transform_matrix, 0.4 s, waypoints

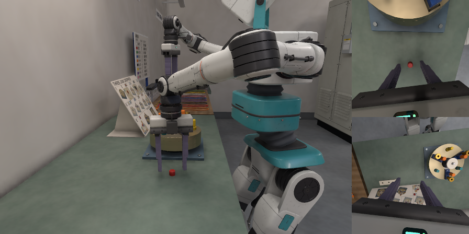R 370 -270 1082, 0 0 -100, 46 89 0, 70. L 427 176 850, 0 1 -100, -100 5 0, 68. Base. Camera 509 881 1192, -13 -96 -24, -99 14 -1
right matrix: -0.887 0.462 -0.001 0.370 0.462 0.887 -0.001 -0.270 0.000 -0.001 -1.000 1.082; gripper: 0.070
left matrix: -0.055 -0.999 -0.005 0.427 -0.999 0.054 0.005 0.176 -0.005 0.005 -1.000 0.850; gripper: 0.068
base: 0.000 0.000 0.000

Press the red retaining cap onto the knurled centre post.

right matrix: -0.887 0.462 0.000 0.370 0.462 0.887 -0.001 -0.270 0.000 -0.001 -1.000 1.082
left matrix: -0.054 -0.999 -0.004 0.428 -0.999 0.054 0.004 0.176 -0.004 0.004 -1.000 0.840
